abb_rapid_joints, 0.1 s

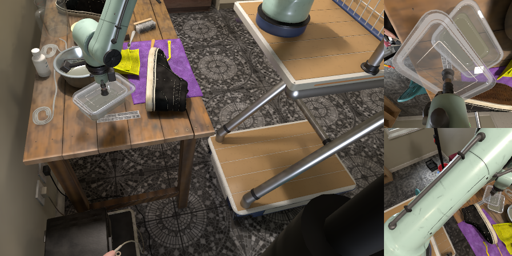R joints -8 62 9 89 -16 30 20, 868 18 106, 0 0 -100, 10 -100 0, 0. Camera 805 704 730, -21 -61 -77, -97 25 7
MoveAbsJ [-7.5,62.1,8.8,89.4,-15.6,29.8,19.8], vmax, fine, tool0;
g_MoveTo 0.0;

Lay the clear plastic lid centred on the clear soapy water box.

MoveAbsJ [-4.8,63.5,9.4,87.5,-16.6,30.5,17.0], vmax, fine, tool0;
